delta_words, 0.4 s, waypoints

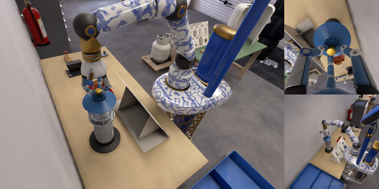R -132 444 444, 3 100 -1, -90 3 43, 22, tips 0 -20 146, 14 11 146, -18 6 146. Base. Camera 839, 7 71 70, 99 -10 0

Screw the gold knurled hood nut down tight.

R right 0 tipaway 0 open 9t500495500i505503500m495503500 B500500500
